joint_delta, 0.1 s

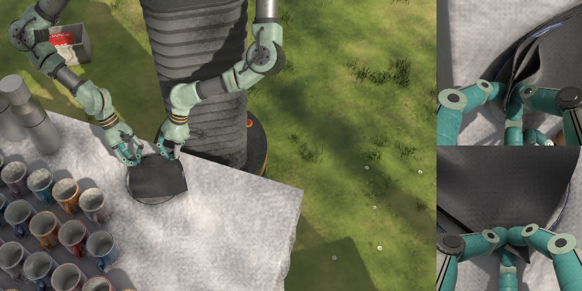R joints 9 56 -58 104 -165 37 -44, 377 -272 42, 46 30 -84, 13 -95 -27, 1, tips 0 -9 144, 7 2 143, -9 4 144. L joints 56 -4 -117 81 -164 60 107, 376 -152 41, 26 -31 -92, 96 20 20, 1, tips 0 9 142, 8 -6 144, -7 2 141. Torso joints 505. Camera 1193 -54 1278, -56 4 -83, 15 99 -5

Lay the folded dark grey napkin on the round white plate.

R499499499497499499499523t500522485i473487477m529485476 L499500500499500499500517t500482488i474517477m525509481
